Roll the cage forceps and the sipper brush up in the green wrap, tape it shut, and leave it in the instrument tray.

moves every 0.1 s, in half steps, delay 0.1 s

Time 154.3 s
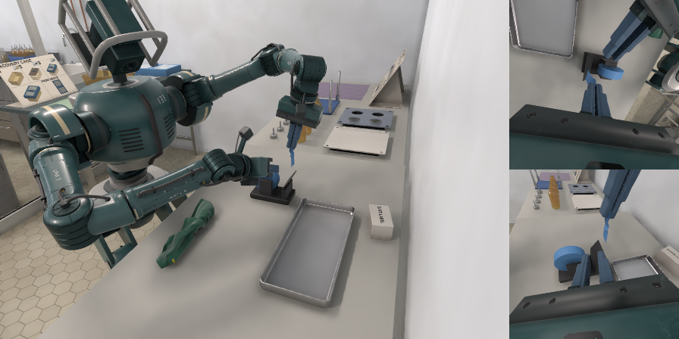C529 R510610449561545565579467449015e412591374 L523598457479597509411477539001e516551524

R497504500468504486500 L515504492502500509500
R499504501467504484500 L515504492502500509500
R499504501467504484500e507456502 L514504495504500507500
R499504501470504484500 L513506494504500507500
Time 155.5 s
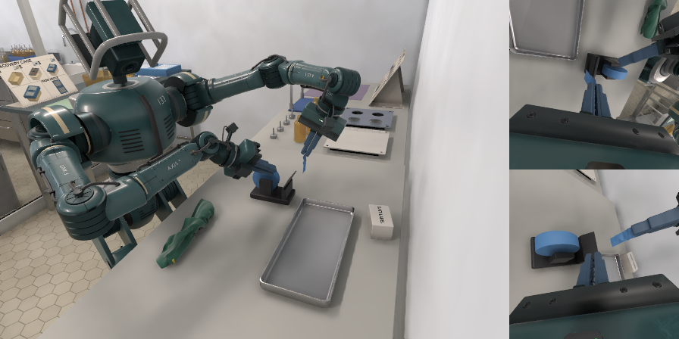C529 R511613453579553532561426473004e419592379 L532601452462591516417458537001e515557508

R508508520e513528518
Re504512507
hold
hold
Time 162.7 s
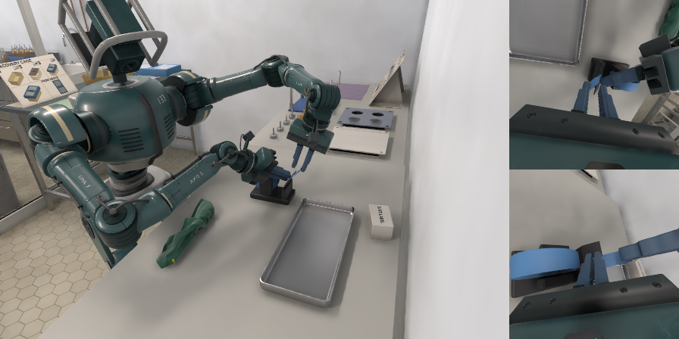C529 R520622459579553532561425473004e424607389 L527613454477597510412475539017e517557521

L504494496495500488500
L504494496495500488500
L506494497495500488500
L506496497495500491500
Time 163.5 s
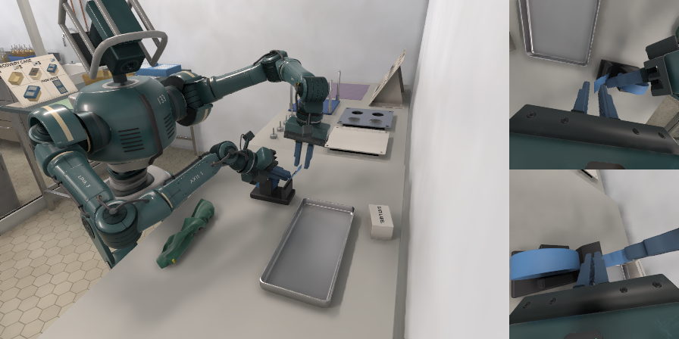C529 R520622459579553532561426473004e424607389 L530610452490599505409489540017e517555523

L512490495
L510490496499500499500
L512486495
L513482494
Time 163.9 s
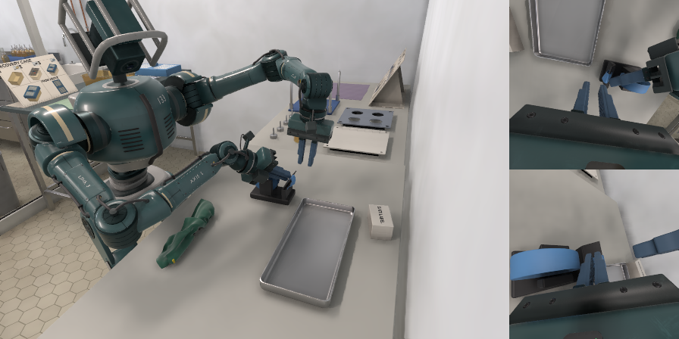C529 R520622459579553532561426473004e424607389 L532608451491599504409490540017e517554522

L513480494
L510482493
L507490496
hold
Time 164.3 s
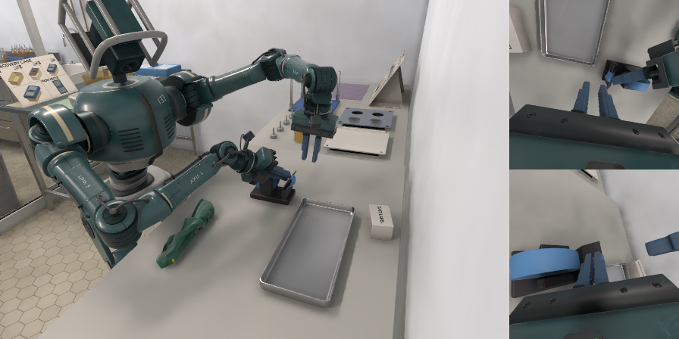C529 R520622459579553532561426473004e424607389 L534604450490599504409490540017e516553520

hold
L500500500
R500498500
R493494501 L500498500
R484488503 L501496501
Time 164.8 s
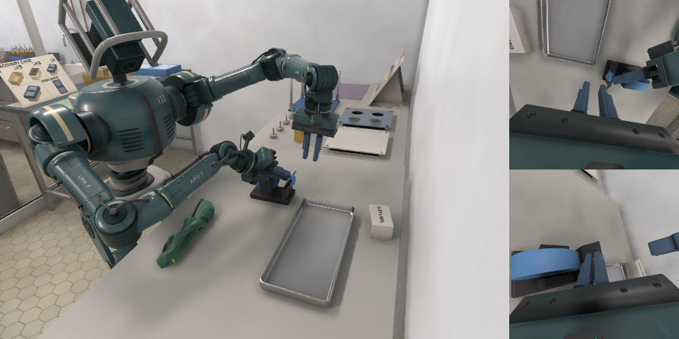C529 R520621459579553532561426473004e424607389 L535604450491599504409490540017e516553520

R480484505 L501494501
R481484503 L500494500500500500504
R481484503 L500496500
R480484502499498501504e494502497 L500496500
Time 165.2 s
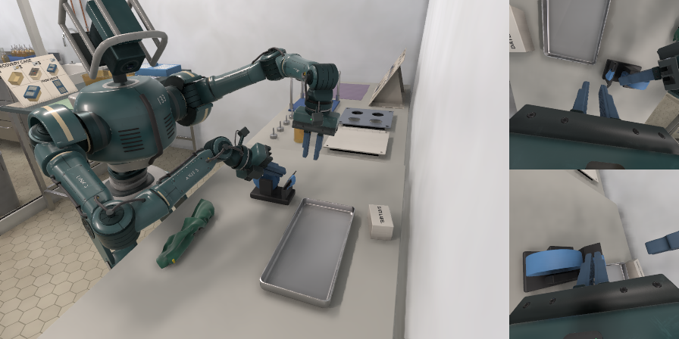C529 R515618460579553532561425473005e423606388 L535603450490599504409490540021e516553520

R475486493496494504500 L500494500500500500497
R470490482490488507504 L500494500
R467490476487484506500 L500494500
R464494476488484508500
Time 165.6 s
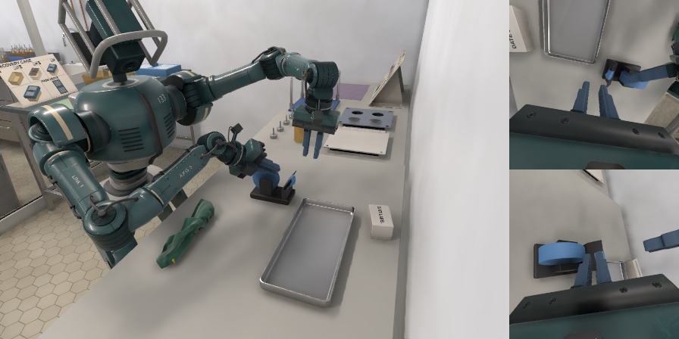C529 R511615457575557534565426482010e420603384 L535602450490599504409490540018e516552520

R460494477487484509500 L499494499
R463490477487484509504 L499494499
R463490477488482508500e480464472 L500494500
R464492476488484508503
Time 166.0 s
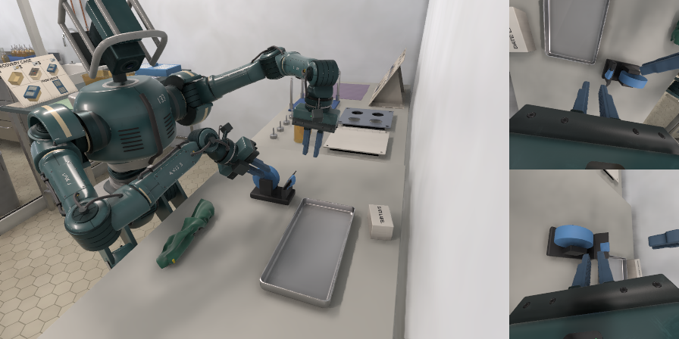C529 R502614452567564537571429496014e416597378 L535601450490599504409490540018e516552519

R463492474485484508500 L500496500
R464490476485484508503 L500494500500500500504
R463492477488484508500 L499494501
R463492477488484508500 L500494500
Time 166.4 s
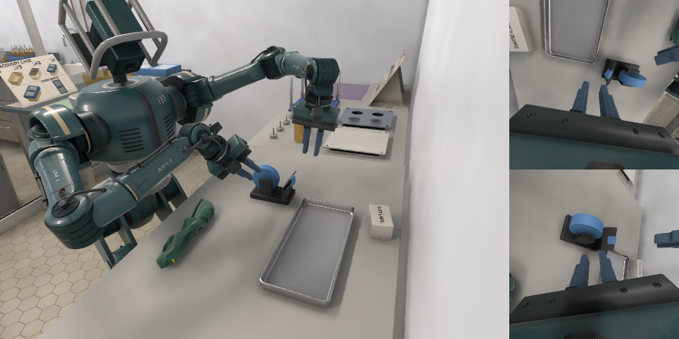C529 R495612447559571538574433511020e412592374 L535600450490599504409490540022e516552519

R464492476487484509500 L500496500500500500497
R466490474487484509505 L496496498
R466490474487484509500 L473500500500500497503
R466490474488484508500 L448504502499500496509e496486520
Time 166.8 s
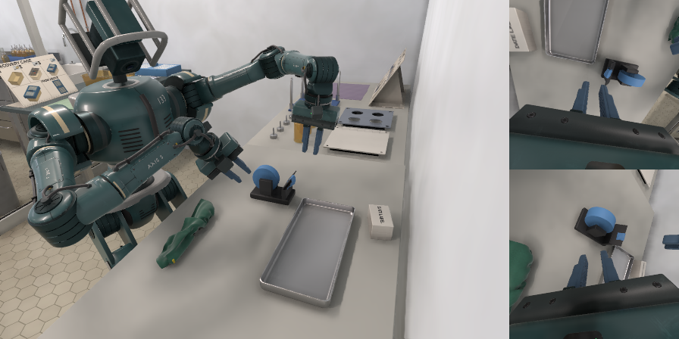C529 R487610442550578537576440525025e408588371 L533599450491600504409490540022e515551520

R463490477488484508500 L433506501
R463490477485484508505 L433504501499500499504
R464492476485484508500 L433502501497500497500
R465494473488484508500e479478489 L433502501497500497505
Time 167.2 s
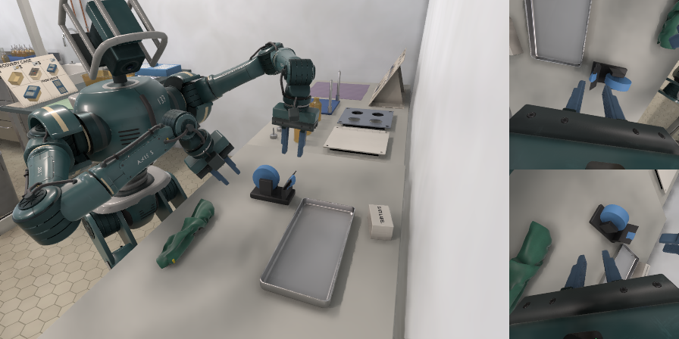C529 R480608437542584535575447540030e404584369 L519600450494600503409493540032e515549524

R465500470488484508500 L433500501499500496500
R468506467487484509504 L433500501500500497504
R471510465487484509500 L431500501499500499500
R472510463487484509500 L431504501499500499504
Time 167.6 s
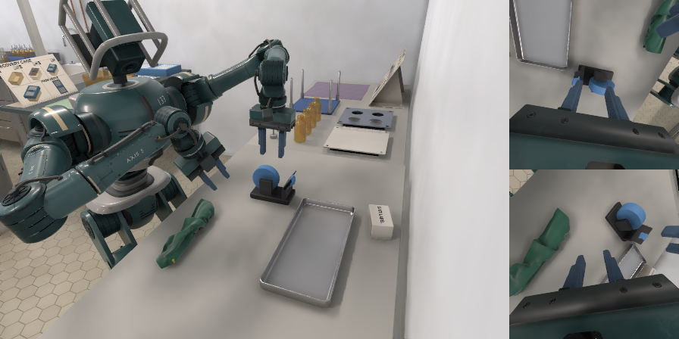C529 R473609430533589531572455552034e400581366 L505600451496600502409496540041e514547525

R471510465488484508500 L433504501497500497500e493480495
R471508465487484506504 L435504502499500496504
R469508466485484508500 L432502502
R469508466487486509500 L432504500499500499505
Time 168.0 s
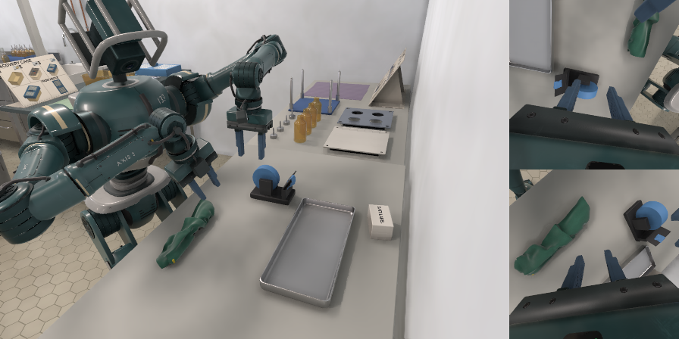C529 R467611422524593526568464565038e396580365 L491601451499600501409499540049e512543523

R471508465487486509500 L446510497
R471508465488484508504 L458520498500500500505
R471508465488484508500 L466524498500500500500
R471508465487484509500 L468526497500500500505
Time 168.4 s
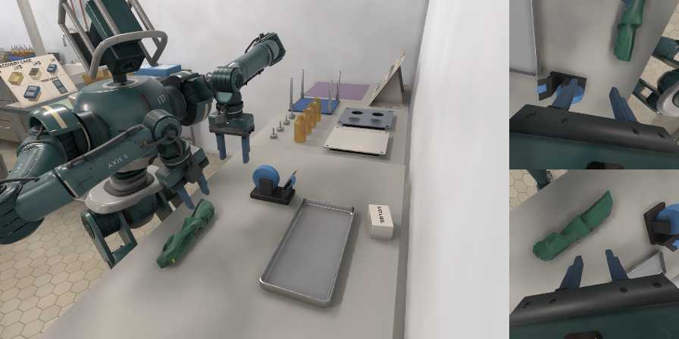C529 R460612415516597520562474574042e392579364 L481604450500600500409500540059e511542519

R471508465485484508500 L469526496
R469508466485484508504 L469526496500500500505
R468508464488484508500 L469526496
R468508464488484508500 L470524497499500501505
